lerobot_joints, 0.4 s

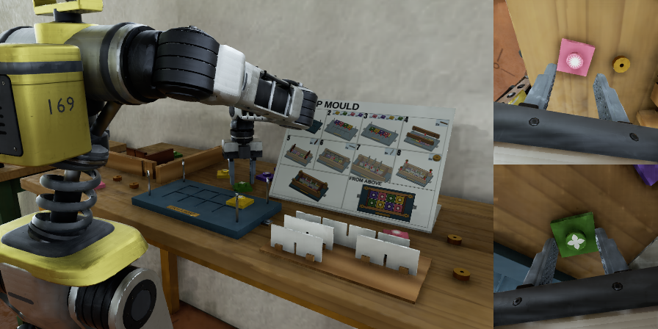R joints 71 21 -85 72 74 -83 16, 511 -97 869, 0 0 -100, 58 -82 0, 48. L joints 88 76 -106 121 -100 75 -70, 344 321 918, 0 0 -100, 90 -45 0, 48. Torso joints 460. Base. Camera -444 -543 1233, 87 39 -29, 41 -91 0
{"right_j1.pos": 70.6, "right_j2.pos": 20.7, "right_j3.pos": -85.0, "right_j4.pos": 72.0, "right_j5.pos": 73.5, "right_j6.pos": -82.6, "right_j7.pos": 16.3, "right_grip.pos": 44, "left_j1.pos": 88.0, "left_j2.pos": 76.4, "left_j3.pos": -106.0, "left_j4.pos": 121.3, "left_j5.pos": -100.0, "left_j6.pos": 75.0, "left_j7.pos": -70.2, "left_grip.pos": 43, "t1.pos": 459.8, "forward.pos": 0.0, "left.pos": 0.0, "turn_left.pos": 0.0}

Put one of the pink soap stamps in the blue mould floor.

{"right_j1.pos": 70.1, "right_j2.pos": 20.6, "right_j3.pos": -85.2, "right_j4.pos": 71.6, "right_j5.pos": 73.1, "right_j6.pos": -81.9, "right_j7.pos": 16.1, "right_grip.pos": 44, "left_j1.pos": 88.0, "left_j2.pos": 76.4, "left_j3.pos": -106.0, "left_j4.pos": 121.3, "left_j5.pos": -100.0, "left_j6.pos": 75.0, "left_j7.pos": -70.2, "left_grip.pos": 43, "t1.pos": 459.9, "forward.pos": 0.0, "left.pos": 0.0, "turn_left.pos": 0.0}
